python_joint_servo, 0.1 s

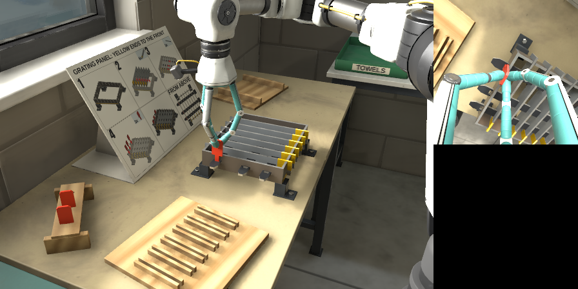R joints 96 67 -85 114 -87 96 -23, 440 -266 109, -2 0 -100, -33 -94 1, 0, tips 0 -8 199, 4 3 199, -4 3 198. Torso joints 277. Base. Camera 359 556 569, 9 -87 -49, -99 -10 0
arm.servo_j([1.681, 1.169, -1.484, 1.994, -1.516, 1.676, -0.407])
arm.gripper.move(0.000)
arm.move_thumb(0.000, -0.008, 0.199)
arm.move_index(0.004, 0.003, 0.199)
arm.move_middle(-0.004, 0.003, 0.198)
torso.move(0.277)
base.move(0.000, 0.000, 0.000)

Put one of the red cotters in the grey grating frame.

arm.servo_j([1.668, 1.169, -1.489, 1.993, -1.527, 1.662, -0.409])
arm.gripper.move(0.021)
arm.move_thumb(0.000, 0.010, 0.192)
arm.move_index(-0.018, -0.011, 0.187)
arm.move_middle(0.018, -0.010, 0.188)
